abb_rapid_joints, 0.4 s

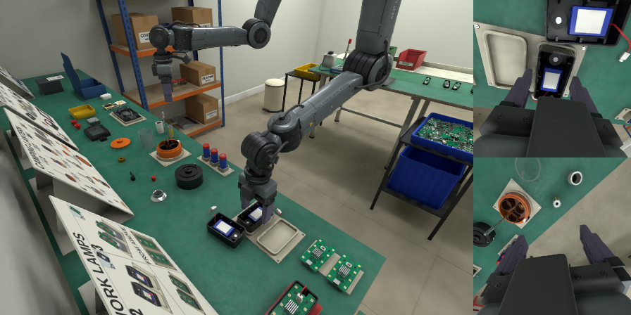R joints 18 -2 -9 78 8 -96 1, 530 -182 210, 0 0 -100, 0 -100 0, 94. L joints -14 -6 20 88 2 -73 12, 297 338 43, 0 -1 -100, 56 -83 0, 68. Torso joints 683. Base. Camera 440 815 575, -15 -81 -57, -98 18 0
T_ROB_R: MoveAbsJ [17.5,-2.0,-9.0,78.4,7.7,-96.1,1.5], vmax, fine, tool0;
T_ROB_R: g_MoveTo 94.0;
T_ROB_L: MoveAbsJ [-14.3,-6.2,19.9,88.0,1.9,-72.7,11.7], vmax, fine, tool0;
T_ROB_L: g_MoveTo 67.6;
Set_torso [682.6];
Set_base [0.0,0.0,0.0];

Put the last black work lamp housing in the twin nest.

T_ROB_L: MoveAbsJ [-10.5,-7.9,20.3,88.5,14.1,-75.8,23.1], vmax, fine, tool0;
T_ROB_L: g_MoveTo 79.6;
